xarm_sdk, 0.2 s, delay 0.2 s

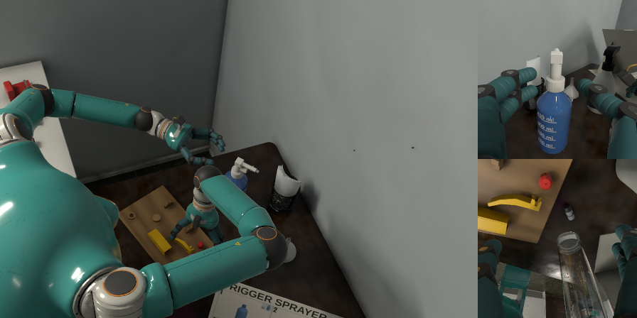R 376 -88 782, -24 -22 -95, 47 -88 9, 126, tips 0 -75 145, 12 74 147, -12 74 146. L 550 78 885, 40 -91 1, -91 -40 0, 47, tips 0 33 146, 12 -32 147, -12 -31 146. Base. Camera -138 -643 2300, 42 39 -82, 78 -62 11
right.set_servo_cartesian([375.6, -88.1, 782.0, 174.7, 18.2, 26.3])
right.set_gripper_position(850)
right.move_thumb(0.0, -75.3, 145.2)
right.move_index(11.5, 73.9, 146.7)
right.move_middle(-11.5, 73.8, 146.4)
left.set_servo_cartesian([549.7, 78.5, 885.0, -20.0, -89.2, 133.9])
left.set_gripper_position(316)
left.move_thumb(0.0, 32.7, 145.6)
left.move_index(11.5, -31.6, 146.7)
left.move_middle(-11.5, -31.1, 146.5)
base.move(0.0, 0.0, 0.0)

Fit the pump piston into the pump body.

right.set_servo_cartesian([377.3, -93.8, 778.4, 174.7, 18.1, 26.3])
right.set_gripper_position(723)
right.move_thumb(0.0, -61.5, 145.4)
right.move_index(11.5, 60.6, 146.9)
right.move_middle(-11.5, 61.9, 146.6)
left.set_servo_cartesian([550.1, 78.5, 885.5, -17.8, -89.1, 131.7])
left.set_gripper_position(319)
left.move_thumb(0.0, 32.2, 145.6)
left.move_index(11.5, -31.2, 146.7)
left.move_middle(-11.5, -30.6, 146.4)
base.move(0.0, -0.2, 0.0)
